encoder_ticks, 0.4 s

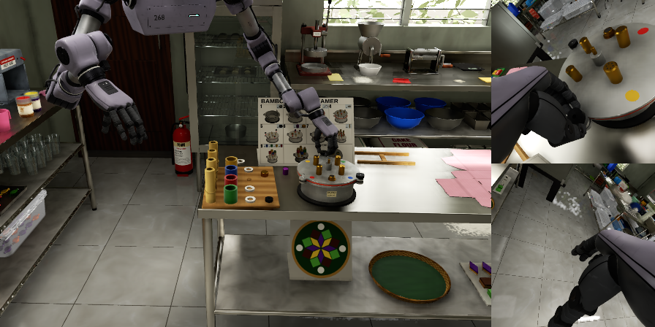R joints 11 30 122 48 -92 -12, 481 -311 414, 0 0 -100, 82 57 0, 96, tips 15 -12 123, 26 105 124, 5 106 125, -16 106 122, -40 102 103. L joints -32 35 91 10 -26 36, 287 504 121, 0 0 -100, -96 -28 0, 24, tips 16 -27 124, 22 -66 125, 5 -66 125, -12 -43 57, -28 -40 51. Torso joints 706. Base. Camera 1518 -524 806, -79 43 -43, 48 88 0
2179,2393,3438,2594,1000,1917,96,15,-12,123,26,105,124,5,106,125,-16,106,122,-40,102,103,1684,2445,3089,2160,1756,2461,24,16,-27,124,22,-66,125,5,-66,125,-12,-43,57,-28,-40,51,706,0,0,2048

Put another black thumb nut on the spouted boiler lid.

2178,2392,3438,2593,999,1917,96,15,-12,123,26,105,124,5,106,125,-16,106,122,-40,102,103,1697,2573,3082,2798,1758,1705,9,15,-35,123,22,-61,125,5,-63,124,-12,-43,57,-27,-40,52,706,0,0,2048
